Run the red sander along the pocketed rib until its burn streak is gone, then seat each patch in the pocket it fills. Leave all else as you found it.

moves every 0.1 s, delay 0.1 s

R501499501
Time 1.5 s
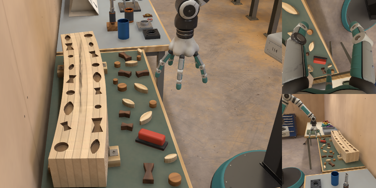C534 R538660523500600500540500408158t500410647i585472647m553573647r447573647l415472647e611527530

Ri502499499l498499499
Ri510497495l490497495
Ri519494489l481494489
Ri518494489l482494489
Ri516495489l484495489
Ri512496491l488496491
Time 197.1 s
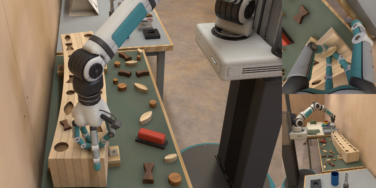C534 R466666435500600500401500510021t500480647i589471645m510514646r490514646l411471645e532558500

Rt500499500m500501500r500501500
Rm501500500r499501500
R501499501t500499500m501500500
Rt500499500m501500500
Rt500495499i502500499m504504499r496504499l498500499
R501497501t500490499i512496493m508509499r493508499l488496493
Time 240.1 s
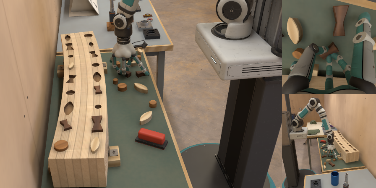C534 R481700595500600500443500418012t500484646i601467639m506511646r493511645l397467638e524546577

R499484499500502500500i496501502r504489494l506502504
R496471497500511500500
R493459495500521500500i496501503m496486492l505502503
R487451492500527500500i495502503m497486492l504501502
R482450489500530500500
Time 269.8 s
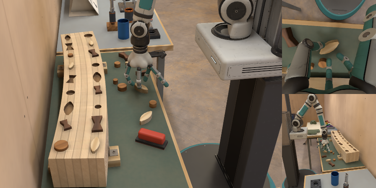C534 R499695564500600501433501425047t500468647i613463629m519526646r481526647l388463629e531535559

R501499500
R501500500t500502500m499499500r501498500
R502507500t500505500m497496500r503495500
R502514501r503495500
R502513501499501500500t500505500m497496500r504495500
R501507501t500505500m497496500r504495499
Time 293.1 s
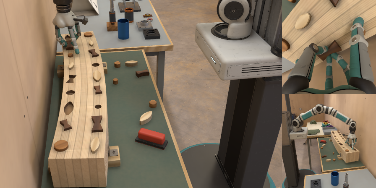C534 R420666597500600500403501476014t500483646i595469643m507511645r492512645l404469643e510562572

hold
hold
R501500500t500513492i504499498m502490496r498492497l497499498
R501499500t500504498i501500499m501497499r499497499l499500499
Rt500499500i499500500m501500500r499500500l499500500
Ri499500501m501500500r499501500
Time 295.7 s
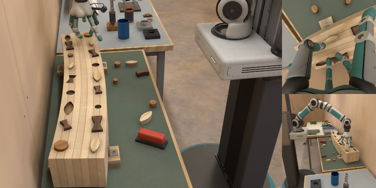C534 R442658608500600500415500447040t500472646i609465633m516523646r484522646l387463629e525544575

R548513513500470499500
R548516512500471499500
R547518511500471499500
R547519511500470500500
R545523510500470500500
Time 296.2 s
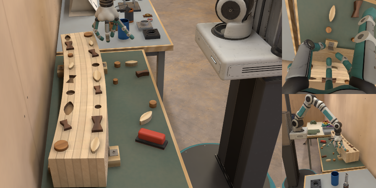C534 R467667614500600500456500410040t500472646i609465633m516523646r484522646l387463629e535537578

R542527510500471500500
R537532509501471499500
R533537507501471499500
R524539505500475500500
R515537503500480500500
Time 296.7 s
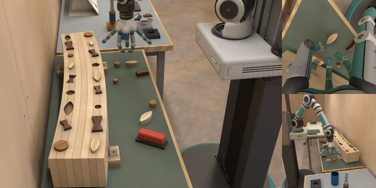C534 R486685619500600500507500400040t500472646i609465633m516523646r484522646l387463629e535540585

R508528502500488500500
R504518500
R502508500
hold
hold
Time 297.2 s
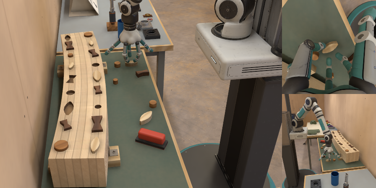C534 R488694619500600500517500401040t500472646i609465633m516523646r484522646l387463629e532545589

hold
R501499500500501500500
R502500500
R503501499500502500500
R503501499
hold
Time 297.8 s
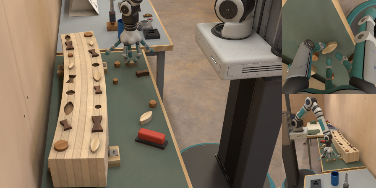C534 R488695619500600500515500401040t500472646i609465633m516523646r484522646l387463629e532545589

hold
hold
R501506500t500503500m499498500r502498500
R501512500t500505500m498497500r502497500
R501511500m498496500r503497500
R501506500t500505500m497496500r503496500
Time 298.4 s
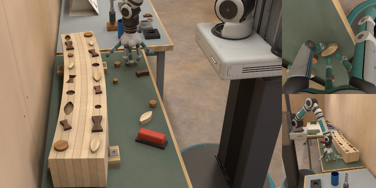C534 R488699619501600500515500401034t500476646i609465633m515520646r485520646l387463629e530548590

R501502500t500505500m497496500
Rt500505500m497496500r502496500
Rt500505500m497496500r503496500
Rt500499500m499500500r503496500
Rt500506496i503499497m497496497r503496497l501501501
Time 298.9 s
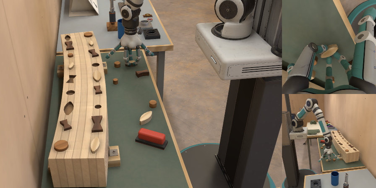C534 R488700619500600500515500401025t500480647i609465633m512517647r488517647l387463629e529548591

R501499499t500513493i500500499m493491494r506492494l504501504
R500493499t500519490i497501503m492487492r508489492l506502505
R498485500501501500500t500517491i495502504l506502505
R492472500501508500500i495502504r507488493l506502505
R486462500500515500500l506502505
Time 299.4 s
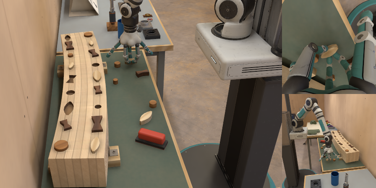C534 R487694619500600501510501400022t500482646i604466637m511516646r490517646l394466635e532545588

R477456500500521500500i495501503r506487493l506502505
R471456500500525500500l506502504
R466457500500527500500
R464460500499527500500i495502503l502501501
R461463500499527500500i495502503m494487493l503501502
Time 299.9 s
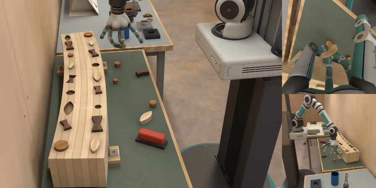C534 R471671620501600500465501406022t500482646i598468641m511516646r489516646l402468641e535539581

R458466500500527500500i495502503l504501503
R455471500500528501500
R452476500500528501500i497501501l501500500
R450483500500527500500l497499498
R448489499500527500500i498501501
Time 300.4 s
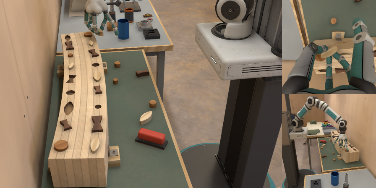C534 R445657620501600500424501435022t500482646i592470644m511516646r489516646l405469643e526546580

R447495499500527501500i497501501r506487493l500501500
R448500499500527501500l501500500
R454503499500522501500
R460505499501517501500m495486493l502500501
R470506500501511501500l503501502
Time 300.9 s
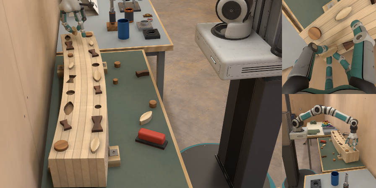C534 R419657619501600500403501474022t500482646i588471645m511516646r489516646l404468642e510569582

R481507499
R491505500500501501500
hold
R500499500
hold
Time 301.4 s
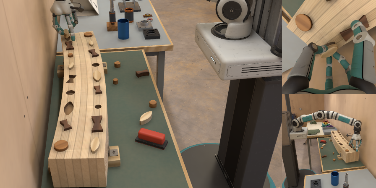C534 R413660619501600500402501478022t500482646i588471645m511516646r489516646l407469644e506578582

R501499500500500501500r505487493
R502500500
R503502501500501500500
R503504501500502500500
R503504501
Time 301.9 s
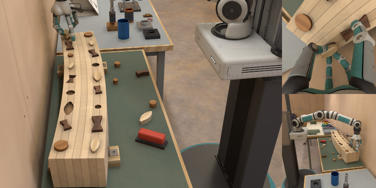C534 R414661620500600500402500480022t500482646i588471645m511516646r489516646l407469644e507578583

R502503500
R501503500
R501504500
R502504499
R502504499m495487493r504486493
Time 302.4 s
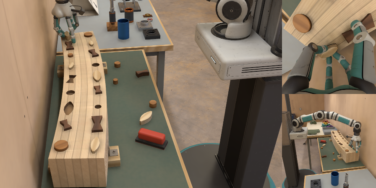C534 R414664620500600500402500480022t500481646i588471645m511516646r489516646l407469644e507578583

R501504499
R501505499
R501503499
hold
hold
R501499500t500510495m497492496r503492496
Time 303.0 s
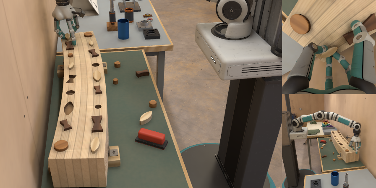C534 R414666620500600500402500480022t500481646i588471645m511516646r489516646l407469644e506579583

Rt500502499m500499499r500499499
Rt500499500m500501500r499500500
R501499499r499500500
Rt500499500m501500500r499500500
Rt500499500m501500500r499501500
Rt500495500i502499499m503503500r497503500l499500499
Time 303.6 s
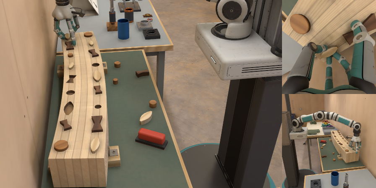C534 R414666620500600500402500480026t500479646i588471645m512517646r488517646l407469644e506579583

R501497500t500490500i511496494m506507500r494507500l491497494
R501487500t500489500i516495491r495506500l486495490
R503479499t500494500i514496492m503504500r497504500l485495489
R513484492t500499500i512496492l489497491
R522496487t500502500i510497492l493498494
